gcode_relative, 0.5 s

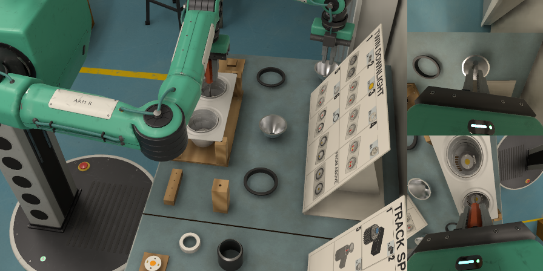R 490 70 946, 0 -2 -100, -100 4 0, 25. L 806 251 881, 0 0 -100, 98 -17 0, 9. Base. Camera 738 -957 1868, -18 65 -74, 98 19 -6

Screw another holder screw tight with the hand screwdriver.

T1 G91 G1 X-1.2 Y-1.7 Z-0.1 A0.5 B0.1 C-28.6 S0.0
T2 G91 G1 X0.0 Y0.0 Z0.0 A0.0 B0.0 C0.0 S9.8
